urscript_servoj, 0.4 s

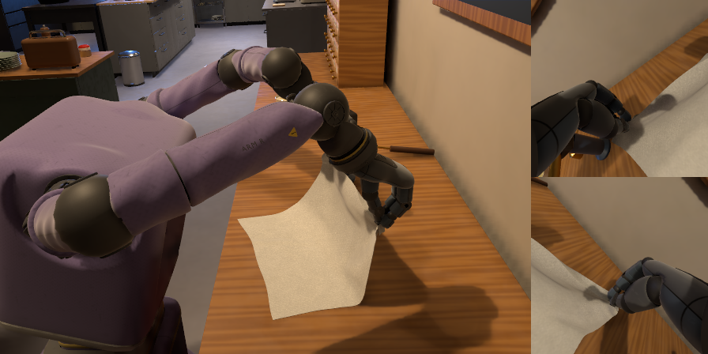R joints -32 131 65 82 103 -67 20, 655 -320 145, 1 0 -100, 98 19 1, 0, tips 18 36 106, 26 41 107, 7 41 107. L joints 134 -10 -89 60 79 -94 79, 607 -89 137, 1 0 -100, -98 -19 -1, 0, tips 16 -33 106, 26 -42 107, 7 -42 107. Torso joints 160. Camera 531 -906 509, -7 89 -45, 100 5 -6
servoj([-0.5542, 2.2916, 1.1406, 1.4329, 1.7937, -1.1629, 0.3535]) # right
rq_move(255) # right
set_thumb([0.018, 0.036, 0.106]) # right
set_index([0.026, 0.041, 0.107]) # right
set_middle([0.007, 0.041, 0.107]) # right
servoj([2.3459, -0.1763, -1.5572, 1.0406, 1.3845, -1.6331, 1.3741]) # left
rq_move(255) # left
set_thumb([0.016, -0.033, 0.106]) # left
set_index([0.026, -0.042, 0.107]) # left
set_middle([0.007, -0.042, 0.107]) # left
set_torso([0.160])

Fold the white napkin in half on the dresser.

servoj([-0.5851, 2.3555, 1.1556, 1.3058, 1.8349, -1.1701, 0.2828]) # right
set_thumb([0.021, 0.066, 0.090]) # right
set_index([0.026, 0.021, 0.093]) # right
set_middle([0.007, 0.029, 0.100]) # right
servoj([2.3136, -0.2229, -1.5694, 0.8989, 1.3565, -1.5903, 1.2863]) # left
set_thumb([0.021, -0.064, 0.090]) # left
set_index([0.026, -0.022, 0.094]) # left
set_middle([0.007, -0.031, 0.101]) # left
